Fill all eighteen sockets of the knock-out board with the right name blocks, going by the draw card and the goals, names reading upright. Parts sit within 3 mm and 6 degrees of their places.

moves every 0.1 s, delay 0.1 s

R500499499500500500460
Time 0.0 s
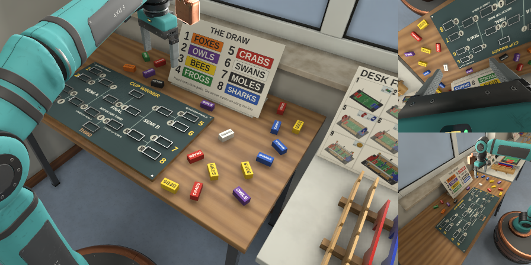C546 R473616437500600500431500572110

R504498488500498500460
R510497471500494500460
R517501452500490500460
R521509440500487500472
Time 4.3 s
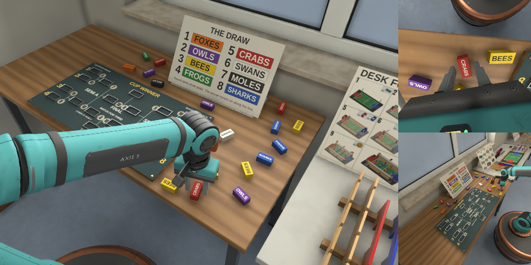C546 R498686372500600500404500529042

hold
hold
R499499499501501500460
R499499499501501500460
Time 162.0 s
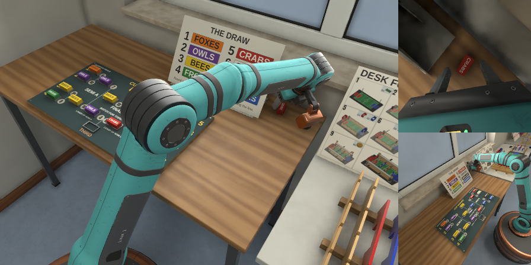C546 R578683464485591539594501534067

hold
hold
hold
hold
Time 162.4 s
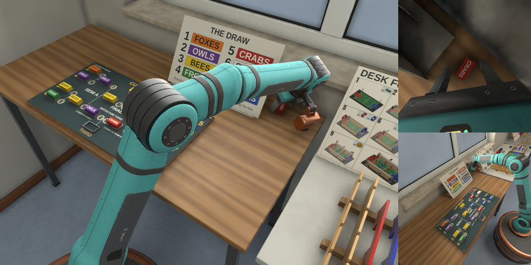C546 R577686465486591539594500535067

R499499500500500500460
R499498500500500500460
R499498500500500500460
R499499500500500500464
hold
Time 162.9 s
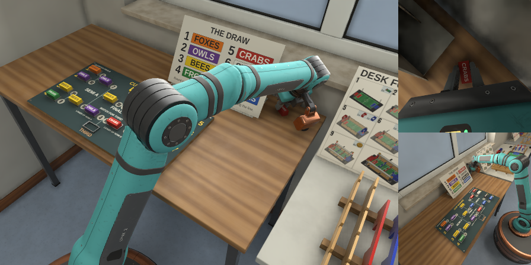C546 R577686465486591539594500535023

hold
R500491496
R502478490
R500471478500499500500
R492473463500496500500
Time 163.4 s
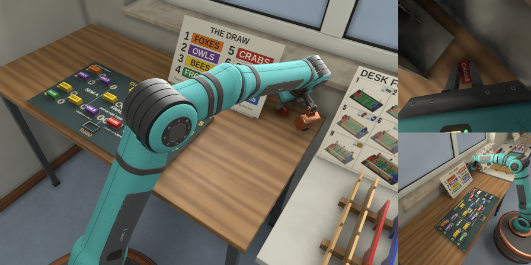C546 R578684464486591539594500535023

R479482451500494500500
R464489445500492500500
R451491447500492500500
R440493453500491500500
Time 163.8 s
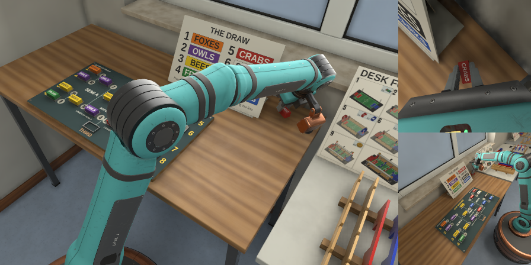C546 R573678452484591539592500539023

R433494460499492500500
R429495467499492500500
R426496473499492501500
R424496477500493501500
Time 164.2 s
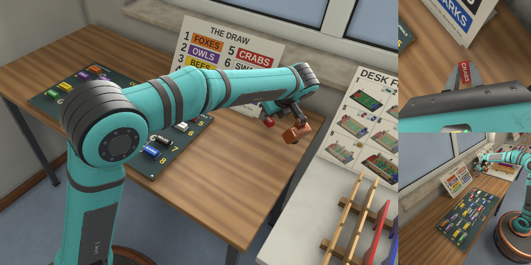C546 R555676439481591538588499547023

R422497481500493501500
R422496484500493500500
R421497487500493500500
R421497490500494500500
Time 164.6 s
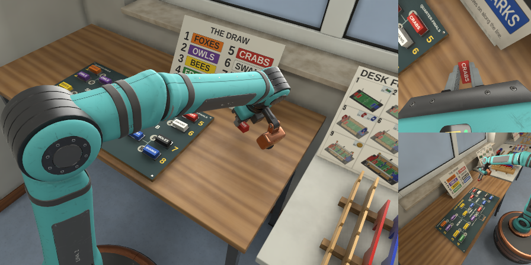C546 R532675432478591536585500553023

R421497492500494500500
R421497494500494500500
R421497495500494501500
R421497497500494501500
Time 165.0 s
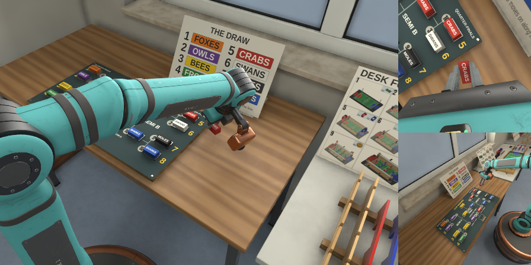C546 R508675429476591534581499558023

R421497498500494501500
R421497500500494501500
R421497501500494500500
R421497502500494500500
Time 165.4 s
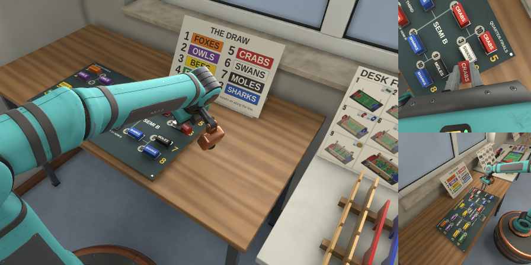C546 R484674428474591533577500563023

R421497503500494500500
R421497504500494501500
R421497505500494501500
R422498506500493501500
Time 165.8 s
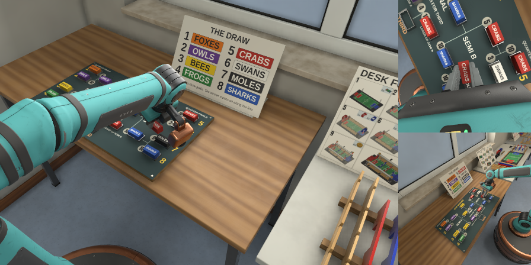C546 R459674429472591531573500568023

R421497507500493501500
R422498509501493501500
R421498511501492501500
R421499512501491501500
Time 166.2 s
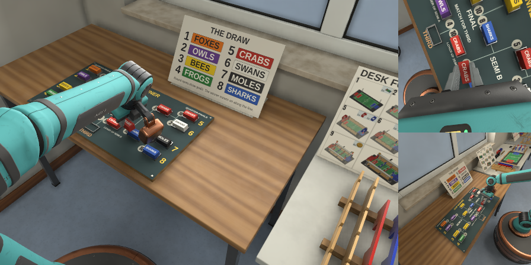C546 R436674431470591528569500573023

R426499513500491501500
R434500514500490501500
R450504512500492501500
R469511508
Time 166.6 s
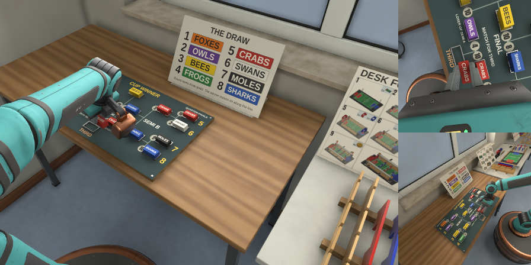C546 R413674435468591526562500579023

R485515504
R495514501
R499510500
hold
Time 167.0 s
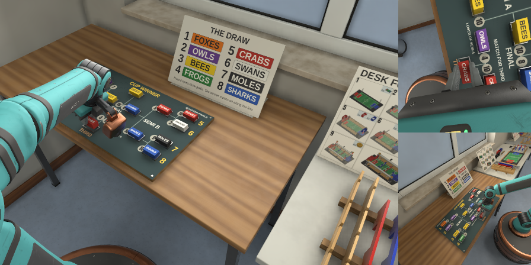C546 R405678437466591524558500581023

hold
hold
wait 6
R498499500
R495500502
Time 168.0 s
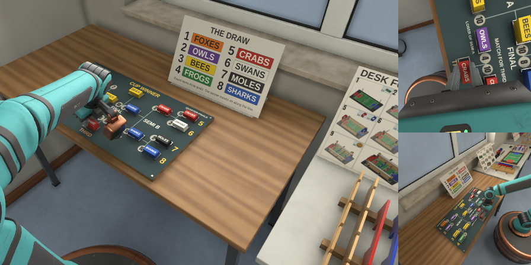C546 R405679437466591524558500581023

R495501502
R496502501
R498506500
R499509499
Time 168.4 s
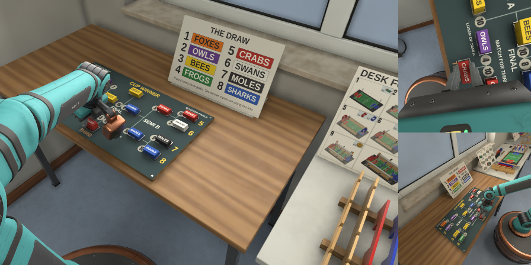C546 R404680438466591524558500581023

R500509499
hold
hold
hold
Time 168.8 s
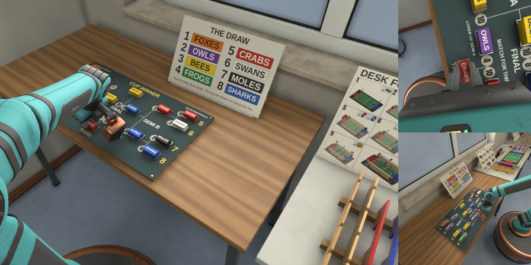C546 R404682438466591524558500581023

R500501499500500500519
hold
hold
hold
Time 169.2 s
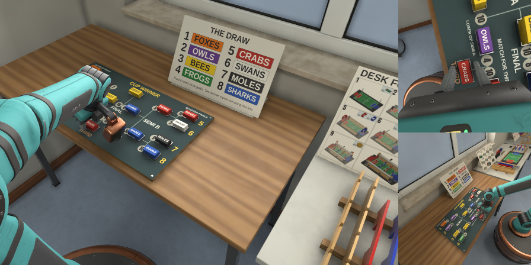C546 R404683438466591524558500581042

R500493498
R500482499
R500469495
R501456490
R502446483
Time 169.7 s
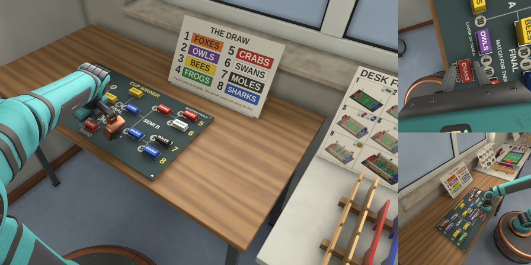C546 R404679438466591524558500581042

R503440475
R503441471
R503447469
R502460474
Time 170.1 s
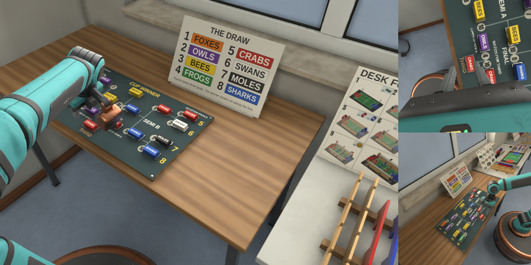C546 R405663432466591524558500581042

hold
hold
R500496497
hold
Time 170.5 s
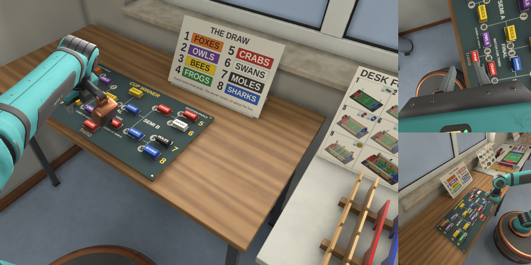C546 R406653425466591524558500581042

hold
hold
hold
hold
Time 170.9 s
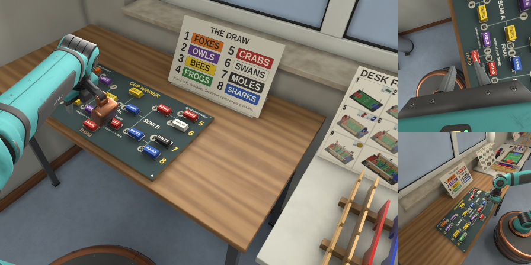C546 R406653425466591524558500581042

hold
hold
hold
hold
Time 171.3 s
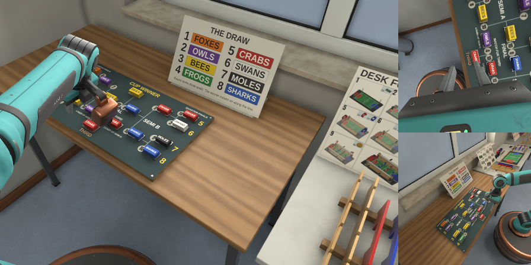C546 R406653425466591524558500581042

done
